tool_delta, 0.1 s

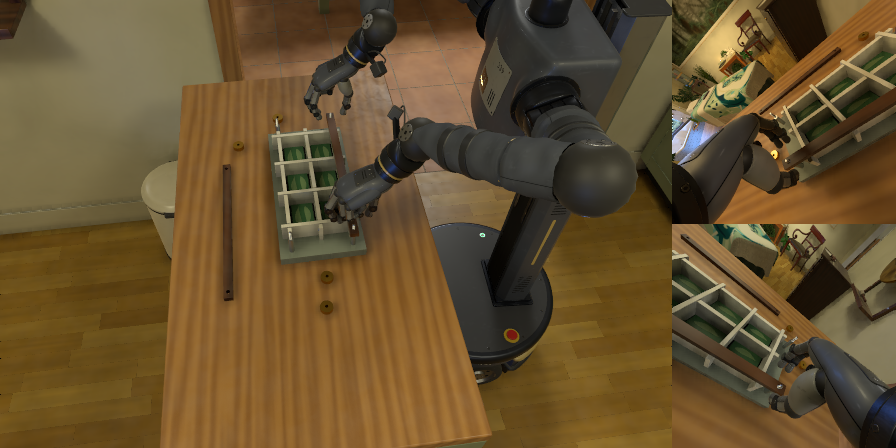R -14 829 969, 0 100 0, -99 0 -14, 41, tips 15 18 124, 23 74 126, 6 75 126, -10 41 66, -21 40 59. L 34 825 666, 0 100 0, 99 0 14, 42, tips 15 -18 125, 24 -75 125, 7 -75 126, -10 -40 66, -22 -39 60. Base. Camera 930, 0 79 61, 100 0 0

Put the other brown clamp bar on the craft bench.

R501499515500500500494t500505499i500496500m500497500r500500500l500500500 L501499516500500500494t500495499i499503500m500503500r500500500l500500500 B500500500
